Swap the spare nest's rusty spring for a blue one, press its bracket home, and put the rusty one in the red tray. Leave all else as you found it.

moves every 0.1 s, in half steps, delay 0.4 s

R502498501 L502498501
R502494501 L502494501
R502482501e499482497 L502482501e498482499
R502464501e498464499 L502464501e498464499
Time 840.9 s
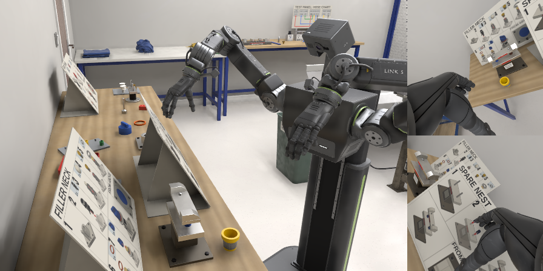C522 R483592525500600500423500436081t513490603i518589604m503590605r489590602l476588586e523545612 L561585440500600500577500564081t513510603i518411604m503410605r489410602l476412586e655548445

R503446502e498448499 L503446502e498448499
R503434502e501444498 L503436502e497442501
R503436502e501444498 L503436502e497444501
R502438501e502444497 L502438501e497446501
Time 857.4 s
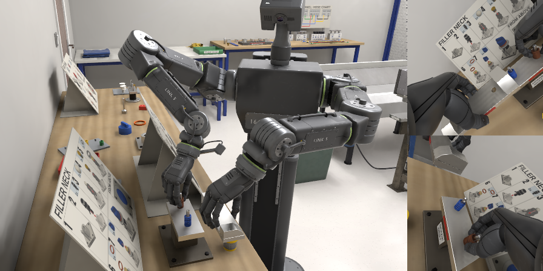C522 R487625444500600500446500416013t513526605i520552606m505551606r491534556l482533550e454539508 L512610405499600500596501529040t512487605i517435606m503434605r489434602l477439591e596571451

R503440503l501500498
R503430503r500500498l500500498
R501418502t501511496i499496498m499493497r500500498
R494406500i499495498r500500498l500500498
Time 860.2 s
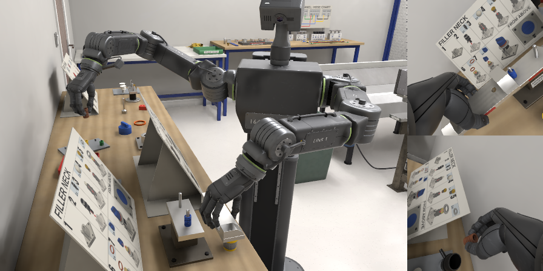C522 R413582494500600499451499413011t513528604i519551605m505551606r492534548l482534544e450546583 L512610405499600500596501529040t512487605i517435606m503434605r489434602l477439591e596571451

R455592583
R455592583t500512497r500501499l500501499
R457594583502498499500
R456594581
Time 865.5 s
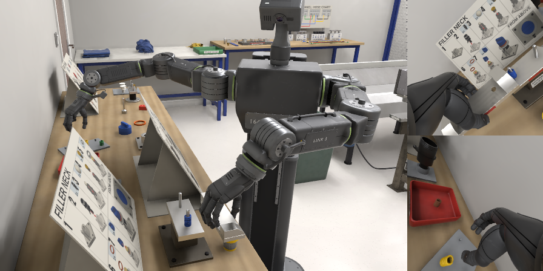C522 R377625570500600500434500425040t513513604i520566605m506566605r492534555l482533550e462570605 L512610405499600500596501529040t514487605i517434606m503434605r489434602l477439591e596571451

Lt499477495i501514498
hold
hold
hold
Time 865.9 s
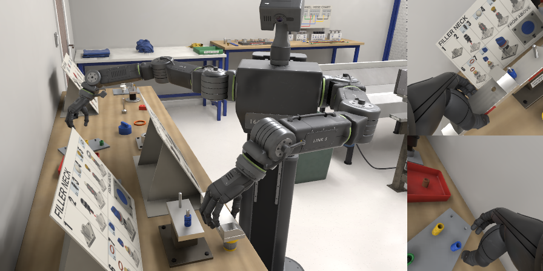C522 R373629585501600499427500432040t513513604i520566605m506566605r492534555l482533550e461574603 L512610405499600500596501529040t514487605i517434606m503434605r489434602l477439591e596571451

R501516496t500503500i500497500m500497500
R499534492t500505500i500495500m500495500
R501548489m500495500
R502552493t500504500i500496500m500495500
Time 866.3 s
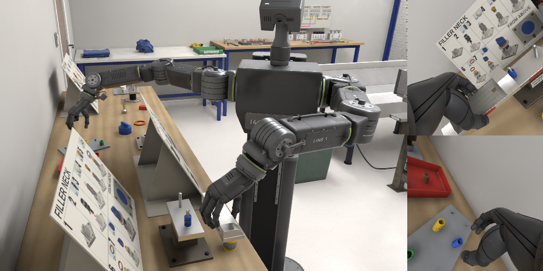C522 R373631586500600500427500432040t513513604i520566605m506566605r492534555l482533550e461575603 L512610405499600500596501529040t512487605i518435606m503434605r489434602l477439591e596571451

R503550497t500503500i500496500m500495500
R503542501t500503500i500496500m500495500
R503528501t500503500i500496500m500495500
Rt500503500i500496500m500495500
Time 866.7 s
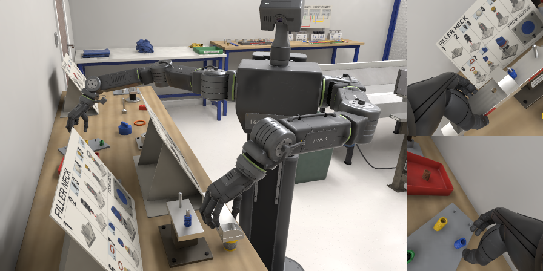C522 R372636585500600500427500432032t513517604i520561605m506561605r492534555l482533550e460578603 L512610405499600500596501529040t512487605i518435606m503434605r489434602l477439591e596571451

Rt500503500i500496500m500495500
Rt500503500i500496500m500494500
Rt500504500i500496500m500494500
Ri500495500m500494499 Lt502476494i499512497
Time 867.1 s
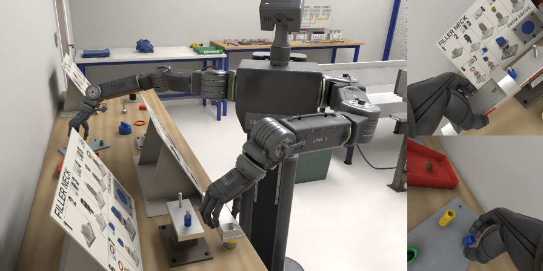C522 R372644584500600500427500432023t513520604i520557605m506555605r492534555l482533550e459582601 L512610405499600500596501529040t512487605i518435606m503434605r489434602l477439591e596571451

Rt500504500i500495500m500499499
R503494501t499500500i500498500m500498499
R503482503t500505499m499496499
R503462503t501509497i499497498m499494498r500500498l500500498
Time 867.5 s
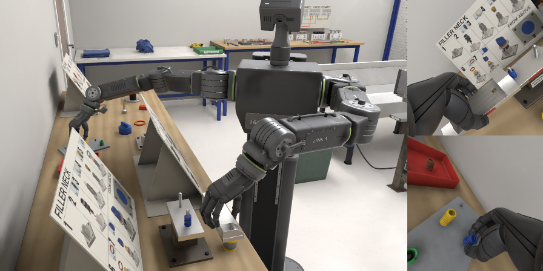C522 R372645584500600500427500432014t513524604i520552605m506549606r492534555l482533550e459583601 L512610405499600500596501529040t512487605i518435606m503434605r489434602l477439591e596571451

R504438501m499495498
R506416498t501509498i499495498m500495498r500500497
R511398482l500500498e510436511 Le496502501
R516390461t500509498i499494499m500495498r500500498e512426511
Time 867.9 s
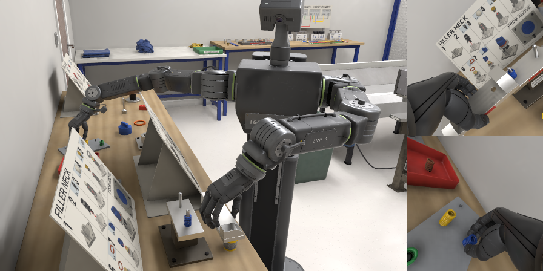C522 R372644584500600500427500432012t513524605i520550606m506547605r492534555l482533550e459582601 L512610405499600500596501529040t513487605i517434605m503434605r489434602l477439591e596571451

R525398430500498500500t500511497m500494498r500500498l501501498e515422507 Lt500477494i501513498r500504499
R532412409498496501500t501512496i499494498r500500498l501501498
R536422395498494501500r500500498
R538426390m499494497r500500498l500500498
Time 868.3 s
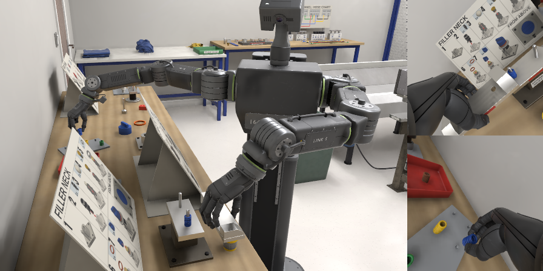C522 R372631583500600500427500432010t513525604i520550605m505546605r492534553l482533547e461575604 L512610405499600500596501529040t513487605i517434605m503434605r489434602l477439591e596571451

R538426390498496501500r500501498
R540426389497496499500
R540428389497494499500
R540428389
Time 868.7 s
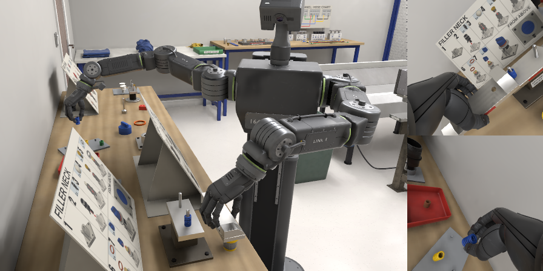C522 R376617571500600501428500431010t513526604i520549605m506546606r492534550l483534545e464562605 L512610405499600500596500529040t513487604i518435605m503434605r489434602l477439591e596572451

R537428388498494501500t500511497i499493498r499501499l500501499e487446462
R538428390
R542430388498496501500 Lt499477495r501503499
R546432389499496498500
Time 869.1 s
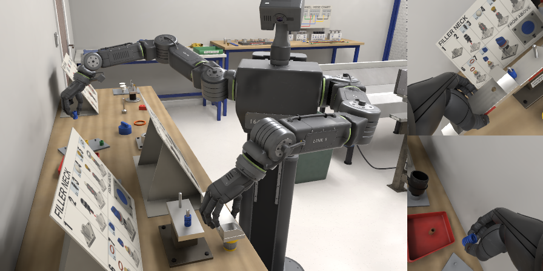C522 R383602550500600501430500429009t513526604i520550605m505546606r492534548l482534544e464551602 L512610405499600500596501529040t513487604i518435605m503434605r489434602l477439591e596572451

R553438389497494499500
R560446391498494501500t501511497i498491497r500501499
R568454392498494501500
R575462394e495456449
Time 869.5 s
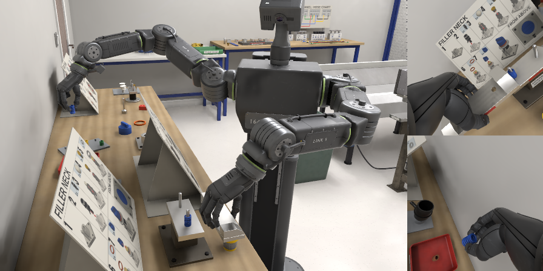C522 R389590530499600501431500427008t513526604i520550606m505545605r491535547l482535543e462541595 L512610405499600500596501529040t513487604i518435605m503434605r489434602l477439591e596572451

R585472397497496499500e497456448
R592480398497494499500m500497499e491470450
R598488403e484484455
R600496408498494501500
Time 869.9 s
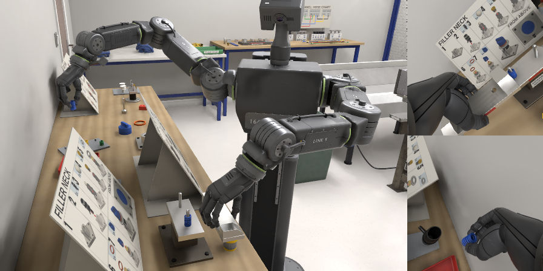C522 R398581510499600501434500425007t512527604i521550606m505544605r491536547l482535543e460534587 L512610405499600500596500529040t512487605i518435605m503434605r490434602l477439591e596572451

R600498410
R605502411497494499500e486480435 Lt501476494i499512498r500503500
R606502408e482486430
R604502409497496499500
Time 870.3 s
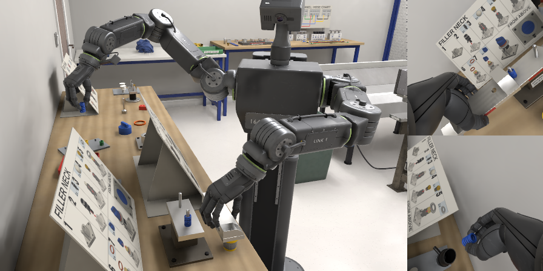C522 R413577492500600501436500423007t512527604i521550606m505544605r491536547l482535542e459528578 L512610404499600500596501529040t512487605i518435605m503434605r490434602l477439591e596572451

R602502410498496501500e489484413
R605500411498494501500e493484407
R605500411e496488402
R605502411497494499500e496498396
